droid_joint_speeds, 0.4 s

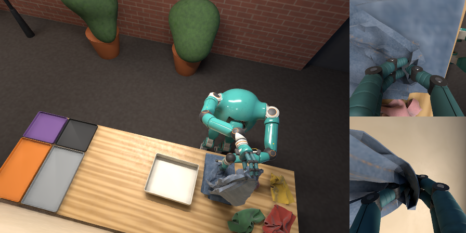R joints 123 42 -55 56 -144 38 -136, 683 -66 1627, 93 25 28, -29 0 96, 1, tips 0 -9 143, 12 9 148, -12 9 149. L joints 87 24 -71 83 -99 89 -103, 448 -34 902, 0 0 -100, -100 -1 0, 0, tips 0 3 145, 12 -8 147, -12 -11 146. Torso joints 482. Base. Camera 957 -406 2483, -48 -7 -87, -23 97 5

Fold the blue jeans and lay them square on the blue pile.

[0.00, 0.00, 0.00, 0.00, 0.00, 0.00, 0.00, 1.00, 0.000, 0.000, 0.000, 0.000, 0.000, 0.000, 0.000, 0.000, 0.000, 0.16, 0.10, 0.12, 0.09, 0.17, 0.17, 0.03, 1.00, 0.000, 0.000, 0.000, 0.000, 0.000, 0.000, 0.000, 0.000, 0.000, 0.000, 0.000, 0.000, 0.000]
